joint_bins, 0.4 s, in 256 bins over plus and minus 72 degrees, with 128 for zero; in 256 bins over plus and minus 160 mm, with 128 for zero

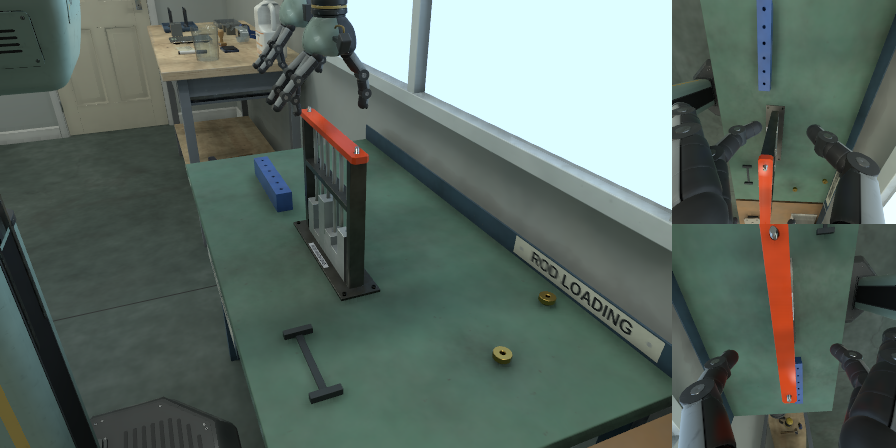R joints 113 13 -112 97 -71 20 -6, 512 -32 324, 0 -1 -100, -100 1 0, 108, tips 0 -64 145, 23 103 129, 0 62 146, -23 102 129. L joints 120 35 -123 102 -71 20 -28, 542 222 337, 0 0 -100, 100 -1 0, 52, tips 0 36 144, 23 -99 132, 0 -33 147, -23 -98 133. Torso joints 854. Base. Camera 213 -847 570, 31 81 -49, 93 -36 -1

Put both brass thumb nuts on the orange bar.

128 128 128 128 128 128 128 165 128 133 127 128 128 128 128 117 128 128 128 128 128 128 128 128 128 128 128 105 128 128 128 128 128 128 128 128 128 128 128 128 128 128 128 128
